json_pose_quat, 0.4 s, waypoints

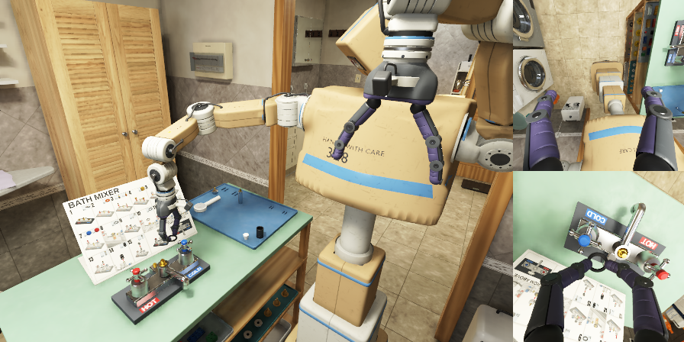R 395 -486 174, -1 0 -100, 92 38 0, 18, tips 0 -18 145, 0 17 145. L 387 120 595, 2 0 -100, 0 -100 0, 126, tips 0 75 146, 0 -74 147. Base. Camera 832 220 759, -72 -57 -40, -62 78 1
{"right": {"position": [0.395, -0.486, 0.174], "rotation": [0.003, -0.556, -0.831, 0.000], "gripper": 0.018, "thumb": [0.000, -0.018, 0.145], "index": [0.000, 0.017, 0.145]}, "left": {"position": [0.387, 0.120, 0.595], "rotation": [0.001, 1.000, -0.001, 0.008], "gripper": 0.126, "thumb": [0.000, 0.075, 0.146], "index": [0.000, -0.074, 0.147]}, "base": [0.000, 0.000, 0.000]}

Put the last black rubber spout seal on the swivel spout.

{"right": {"position": [0.447, -0.473, 0.157], "rotation": [0.001, -0.607, -0.795, 0.003], "gripper": 0.003, "thumb": [0.000, -0.014, 0.144], "index": [0.000, 0.010, 0.143]}, "left": {"rotation": [0.000, 1.000, -0.001, 0.007]}}
